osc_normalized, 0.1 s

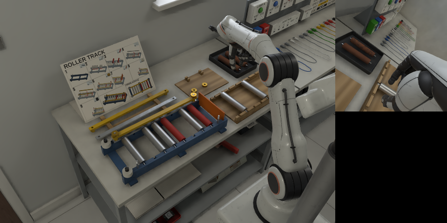R 670 -386 178, 0 0 -100, 4 -100 0, 17, tips 21 40 176, 22 94 178, 9 62 105, -14 57 94, -31 55 85. Base. Camera -168 657 1106, 58 -42 -70, -59 -81 0

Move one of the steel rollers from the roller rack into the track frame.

[0.001, 0.003, 0.000, 0.000, 0.000, 0.000, 0.76, 0.000, 0.000, 0.000, 0.000, 0.000, 0.000, 0.000, 0.000, 0.000, 0.000, 0.000, 0.000, 0.000, 0.000, 0.000, -0.066, 0.130, 0.001]
